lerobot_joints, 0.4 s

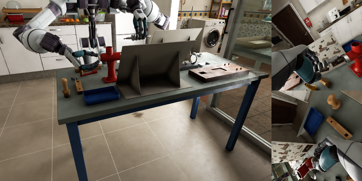R joints 74 45 -47 86 106 -58 92, 816 -131 928, -3 100 0, 42 1 -91, 18, tips 21 39 153, 34 77 155, 9 77 155. L joints 86 47 -52 119 35 -86 58, 764 169 1030, 21 -2 -98, -98 -4 -21, 32, tips 21 -32 153, 34 -84 154, 9 -84 154. Torso joints 429. Base. Camera 1776 -274 1230, -81 34 -47, 37 93 1
{"right_j1.pos": 74.1, "right_j2.pos": 45.1, "right_j3.pos": -47.1, "right_j4.pos": 85.7, "right_j5.pos": 105.6, "right_j6.pos": -58.1, "right_j7.pos": 91.9, "right_grip.pos": 15, "right_thumb_x.pos": 21.5, "right_thumb_y.pos": 38.8, "right_thumb_z.pos": 153.3, "right_index_x.pos": 33.7, "right_index_y.pos": 76.9, "right_index_z.pos": 154.9, "right_middle_x.pos": 9.1, "right_middle_y.pos": 77.0, "right_middle_z.pos": 154.5, "left_j1.pos": 86.4, "left_j2.pos": 46.8, "left_j3.pos": -52.1, "left_j4.pos": 119.0, "left_j5.pos": 34.6, "left_j6.pos": -85.8, "left_j7.pos": 58.2, "left_grip.pos": 26, "left_thumb_x.pos": 20.8, "left_thumb_y.pos": -31.8, "left_thumb_z.pos": 153.1, "left_index_x.pos": 34.2, "left_index_y.pos": -83.6, "left_index_z.pos": 154.0, "left_middle_x.pos": 8.8, "left_middle_y.pos": -83.8, "left_middle_z.pos": 153.6, "t1.pos": 429.3, "forward.pos": 0.0, "left.pos": 0.0, "turn_left.pos": 0.0}

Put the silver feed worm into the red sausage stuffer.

{"right_j1.pos": 74.2, "right_j2.pos": 45.2, "right_j3.pos": -47.1, "right_j4.pos": 85.9, "right_j5.pos": 105.5, "right_j6.pos": -58.1, "right_j7.pos": 92.1, "right_grip.pos": 14, "right_thumb_x.pos": 20.5, "right_thumb_y.pos": 39.8, "right_thumb_z.pos": 153.3, "right_index_x.pos": 33.8, "right_index_y.pos": 77.2, "right_index_z.pos": 154.9, "right_middle_x.pos": 8.9, "right_middle_y.pos": 77.4, "right_middle_z.pos": 154.3, "left_j1.pos": 81.2, "left_j2.pos": 44.1, "left_j3.pos": -55.5, "left_j4.pos": 113.5, "left_j5.pos": 24.9, "left_j6.pos": -77.3, "left_j7.pos": 60.3, "left_grip.pos": 14, "left_thumb_x.pos": 23.6, "left_thumb_y.pos": -62.8, "left_thumb_z.pos": 143.1, "left_index_x.pos": 32.5, "left_index_y.pos": -68.3, "left_index_z.pos": 150.0, "left_middle_x.pos": 8.1, "left_middle_y.pos": -69.7, "left_middle_z.pos": 148.0, "t1.pos": 428.3, "forward.pos": -0.1, "left.pos": 0.2, "turn_left.pos": 0.0}
